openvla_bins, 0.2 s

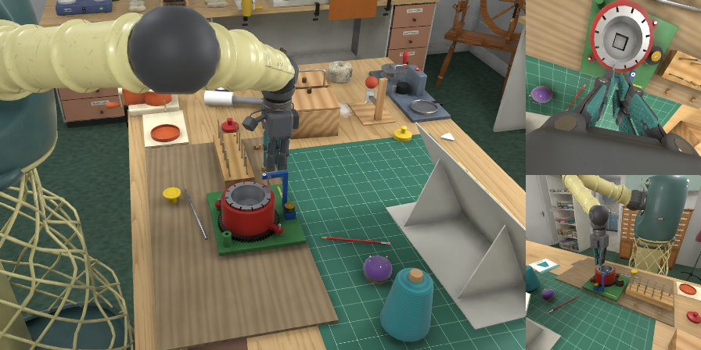R 30 -32 1274, -2 82 58, -25 -56 79, 10. Base. Camera 919, 0 -81 -58

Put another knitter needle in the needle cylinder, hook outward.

122 111 139 130 112 115 23 128 128 128
